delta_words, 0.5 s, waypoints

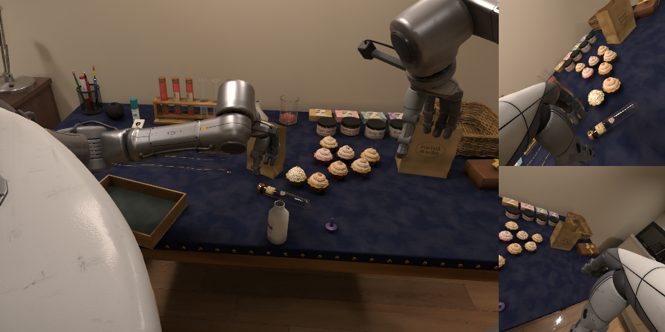R 306 321 590, 0 100 0, 75 0 66, 104, tips 9 -10 133, 25 112 135, 7 113 135, -11 113 131. L 46 511 788, -1 100 0, -50 0 -86, 44, tips 14 -21 134, 25 -81 136, 7 -80 136, -11 -81 131. Camera 631, 1 55 84, 100 -2 0

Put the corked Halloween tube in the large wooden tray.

R right 0 tipaway 0 L right 59 down 48 away 12 ccw 1 open 1t500500500m500500500r500501500
